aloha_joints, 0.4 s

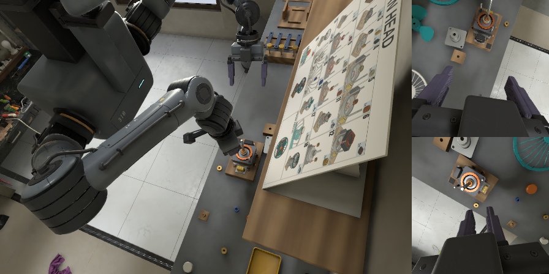R joints 126 23 -112 111 -64 28 138, 437 -54 215, 2 12 -99, 66 -74 -8, 23. L joints 128 65 -117 127 -56 25 80, 413 191 216, 9 -49 -86, -98 -17 0, 94. Torso joints 457. Base. Camera 631 -364 907, -34 40 -85, 91 36 -20
[2.235, 1.138, -2.035, 2.220, -0.985, 0.442, 1.402, 1.00, 2.203, 0.402, -1.947, 1.936, -1.119, 0.484, 2.415, 0.24, 0.457, 0.000, 0.000, 0.000]

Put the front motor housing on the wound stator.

[2.236, 1.137, -2.035, 2.220, -0.987, 0.442, 1.403, 1.00, 2.258, 0.923, -2.044, 2.190, -0.972, 0.423, 1.748, 0.74, 0.457, 0.000, 0.000, 0.000]
